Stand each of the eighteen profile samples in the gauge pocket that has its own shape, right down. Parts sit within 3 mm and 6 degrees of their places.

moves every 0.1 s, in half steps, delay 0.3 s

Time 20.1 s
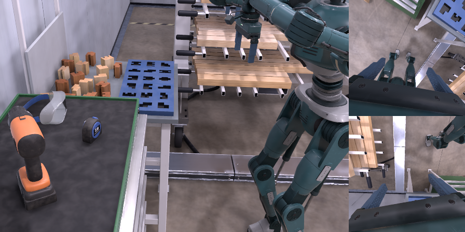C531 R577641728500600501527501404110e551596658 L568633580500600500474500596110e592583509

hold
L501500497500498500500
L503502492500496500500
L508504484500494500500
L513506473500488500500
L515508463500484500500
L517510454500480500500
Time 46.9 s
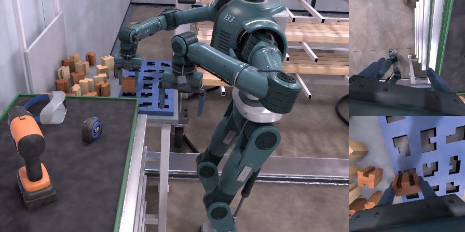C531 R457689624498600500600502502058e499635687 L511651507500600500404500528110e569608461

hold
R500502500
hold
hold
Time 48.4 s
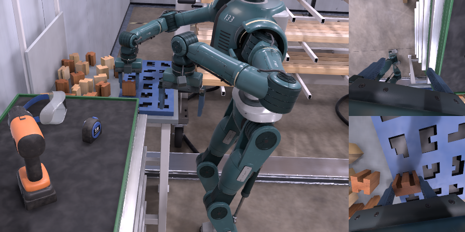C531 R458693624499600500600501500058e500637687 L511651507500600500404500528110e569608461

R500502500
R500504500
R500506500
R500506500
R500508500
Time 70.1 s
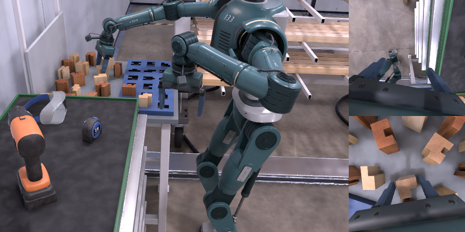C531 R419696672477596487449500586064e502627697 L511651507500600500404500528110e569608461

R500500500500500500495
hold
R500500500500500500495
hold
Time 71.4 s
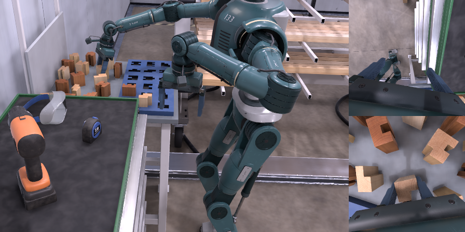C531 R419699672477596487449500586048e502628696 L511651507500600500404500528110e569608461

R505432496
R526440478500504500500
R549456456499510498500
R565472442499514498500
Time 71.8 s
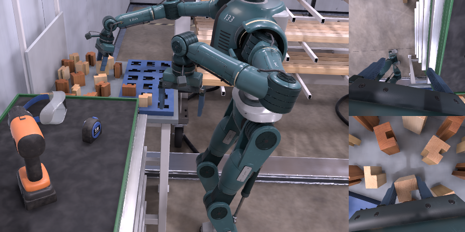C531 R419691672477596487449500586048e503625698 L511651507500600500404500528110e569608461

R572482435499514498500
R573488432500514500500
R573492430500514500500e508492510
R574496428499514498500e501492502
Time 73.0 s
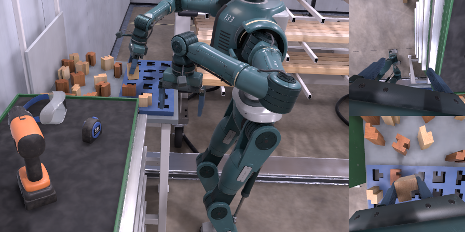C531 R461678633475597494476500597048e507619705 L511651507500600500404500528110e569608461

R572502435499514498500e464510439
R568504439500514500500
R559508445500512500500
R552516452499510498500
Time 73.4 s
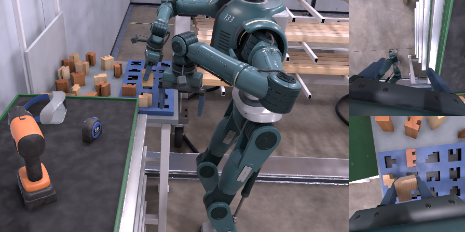C531 R478677618474596497488500599048e500622694 L511651507500600500404500528110e569608461

R541524463499508498500
R522536480500504500500
R505544491
R499542498
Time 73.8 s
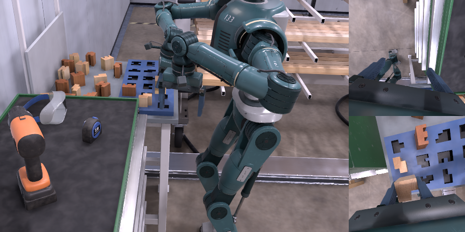C531 R491679605474596499497500600048e493626680 L511651507500600500404500528110e569608461

R498534501
R500526500
R500516500
R500508500
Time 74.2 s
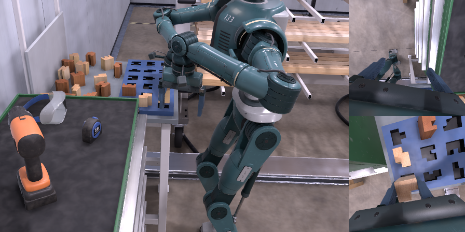C531 R494688603474596500499500600048e493632676 L511651507500600500404500528110e569608461

hold
hold
hold
R498502501500502500500
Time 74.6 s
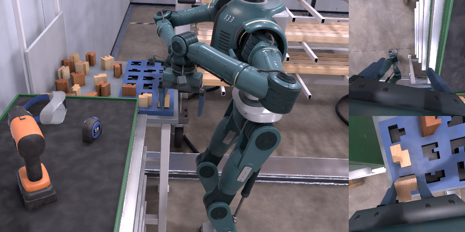C531 R494692603474596500499500600048e494634676 L511651507500600500404500528110e569608461

R498504501
R498504501500502500500
hold
hold
hold
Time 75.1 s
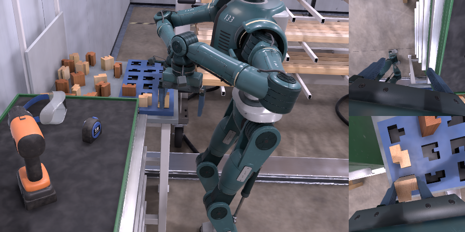C531 R494693603474597500500500600048e494634676 L511651507500600500404500528110e569608461

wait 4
R501500502
hold
hold
hold
R499502498
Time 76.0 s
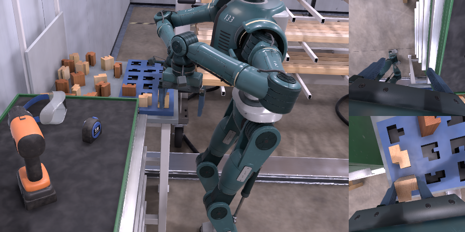C531 R493693603474596500501500600048e494634677 L511651507500600500404500528110e569608461

R501502497
R502504499
R500504500
R500504500
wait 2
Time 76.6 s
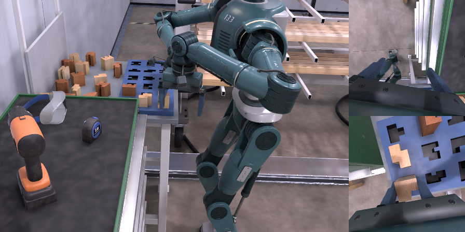C531 R494694603474596500500500600048e494634676 L511651507500600500404500528110e569608461

hold
R500504500
R498508501
R498510501
R501512502
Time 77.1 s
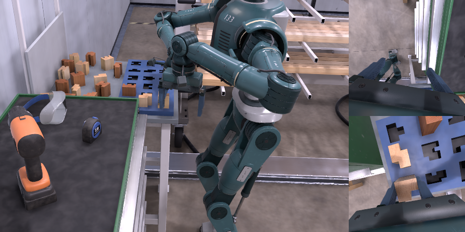C531 R494694603474596500501500600048e494635676 L511651507500600500404500528110e569608461

R501512502
R501508502
hold
R500502500
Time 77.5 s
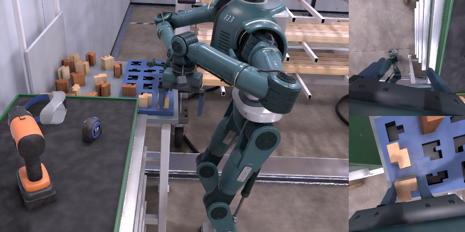C531 R493696603474597500500500600048e495636677 L511651507500600500404500528110e569608461

hold
hold
R500502500500500500514
R500502500500500500513
hold
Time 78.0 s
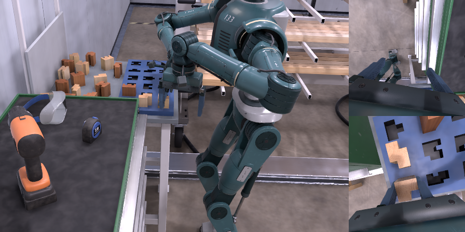C531 R493697603474596500500500600048e495636677 L511651507500600500404500528110e569608461

hold
hold
hold
R500480500e494484502
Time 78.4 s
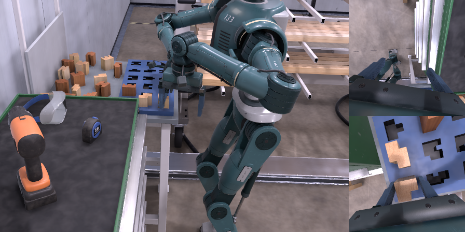C531 R494698603474596500500500600061e495636676 L511651507500600500404500528110e569608461

R500458500e491474499
R496442502e491468504
R486438508499498498496
R460454528500494496500
R432474546501490491495
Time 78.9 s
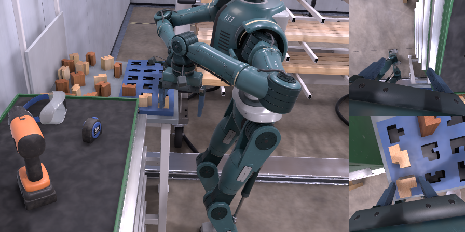C531 R493691603474596500500500600061e494633677 L511651507500600500404500528110e569608461

R420486553500488489497
R417492555501488491495
R416494553501490493500
R416494553501490491500
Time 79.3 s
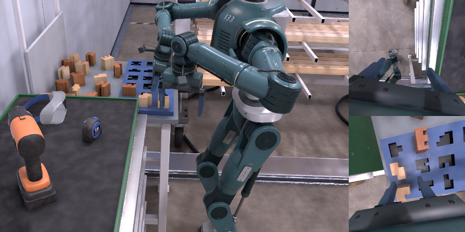C531 R482682610478598499495500600053e495626684 L511651507500600500404500528110e569608461

R417498556501488491500
R420500558501488493500
R421502559501488493500
R421504559503488492497
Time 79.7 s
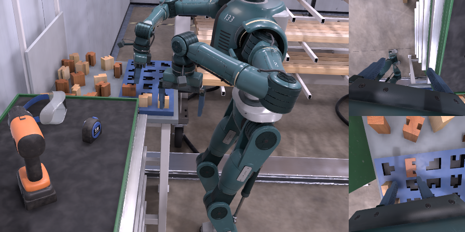C531 R464681622485599497487501599050e499622693 L511651507500600500404500528110e569608461

R423506554503488492500
R427504548501488493500
R434504545502490495500
R442504542502492495500
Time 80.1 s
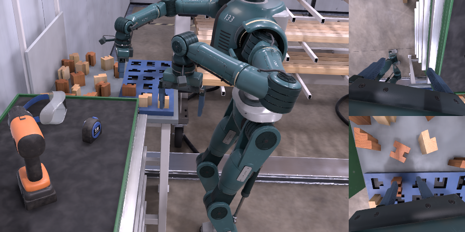C531 R446682635492600498478500597047e499621694 L511651507500600500404500528110e569608461

R449506539502492495500
R456510534503494497500
R463512526502496499500
R471512519502496499500
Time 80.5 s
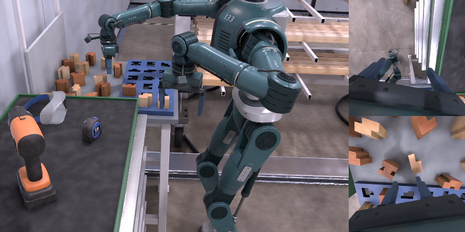C531 R432683645498600498471501596047e496621688 L511651507500600500404500528110e569608461

R482514510
R494516502
R498512501500500500500
hold
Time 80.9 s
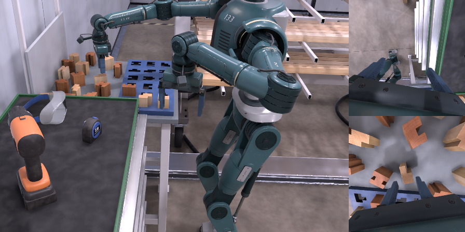C531 R424686650500600499467501595047e493622681 L511651507500600500404500528110e569608461

hold
hold
R497508499
R497518499
R497528499
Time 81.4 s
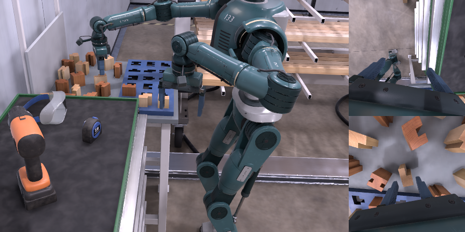C531 R424688650500600499467501594047e492623680 L511651507500600500404500528110e569608461

R497532499501500502500
R499532498
R502532499
R500524500
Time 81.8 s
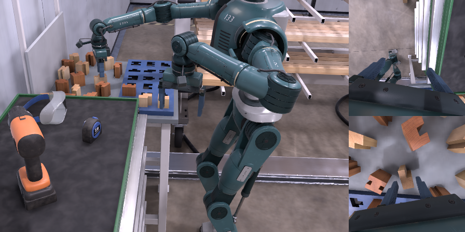C531 R424691650500600499467501594047e492624678 L511651507500600500404500528110e569608461

R499516498
R499510498
hold
hold
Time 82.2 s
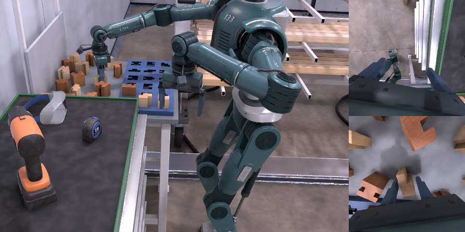C531 R424698650500600500467500594047e492627676 L511651507500600500404500528110e569608461

R500498500500500500495
hold
R500500500500500500495
hold
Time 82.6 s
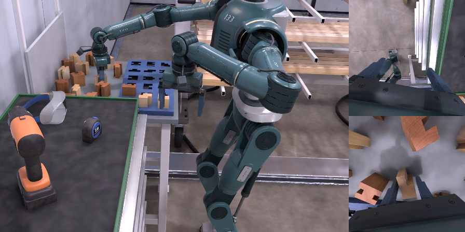C531 R423699649500600500467500594047e492628676 L511651507500600500404500528110e569608461

R500500500500500500495
hold
R500500500500500500495
hold
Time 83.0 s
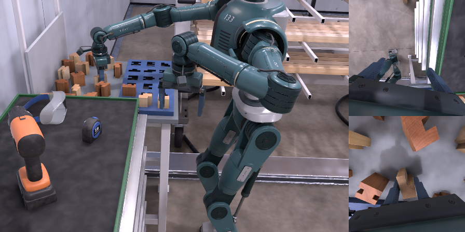C531 R423699649500600500467500594037e492628676 L511651507500600500404500528110e569608461

hold
hold
R500480500
R504460498
R521454498500502500500
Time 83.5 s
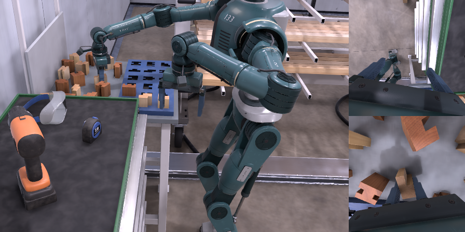C531 R423699649500600500467500594032e492628676 L511651507500600500404500528110e569608461

R542458497500504500500
R570472497499508498500
R590486492499512498500
R600492495499514498500e540490570
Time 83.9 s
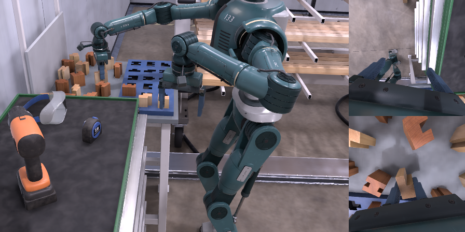C531 R425692649499600500468500595032e493625680 L511651507500600500404500528110e569608461

R601494497499514498500e542488565
R601496497499514498500
R600496495499512498500
R601498497499512498500
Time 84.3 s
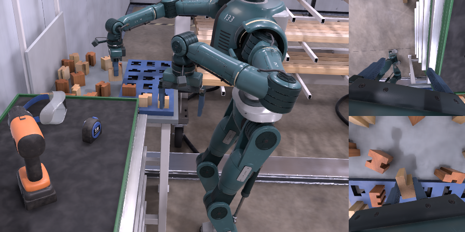C531 R443688648499600500475500597032e501622696 L511651507500600500404500528110e569608461

R601500497499514498500
R595504495499512498500
R588508493499510498500
R578508493499510498500
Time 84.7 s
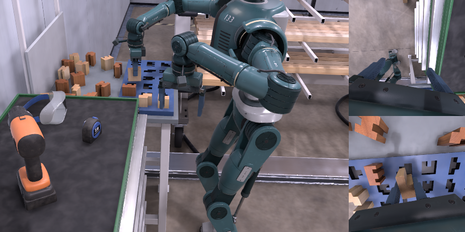C531 R465687647499600499485500599032e510621708 L511651507500600500404500528110e569608461

R567506494501510497500
R556506494501508497500
R548508495500506500500e512500508
R536512498500504500500e509498507
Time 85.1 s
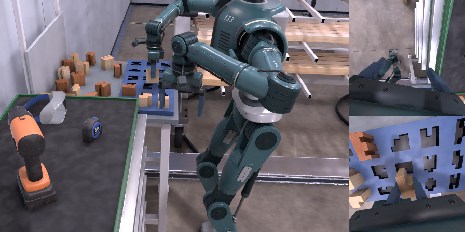C531 R485688646499600499494501600032e518622714 L511651507500600500404500528110e569608461

R523516499500504500500
R512518497
R504516498
R500510500
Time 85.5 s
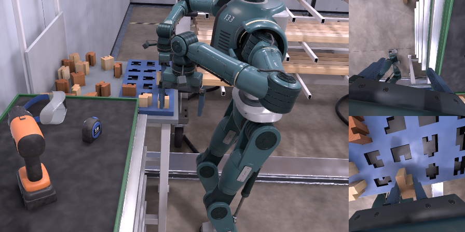C531 R496690646499600499499501600032e520622716 L511651507500600500404500528110e569608461

hold
hold
hold
hold
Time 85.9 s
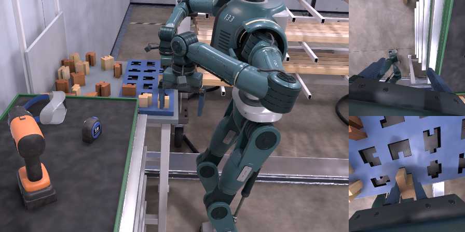C531 R497693645500600499500501600032e520624716 L511651507500600500404500528110e569608461

hold
R499504498
R499506498
R500506500
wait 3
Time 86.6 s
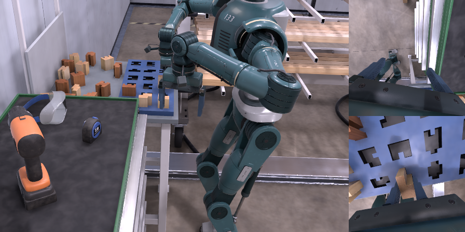C531 R497694645500600499500501600032e520624715 L511651507500600500404500528110e569608461

R502504499
R503508501
R501512502
R498512501
R500510500
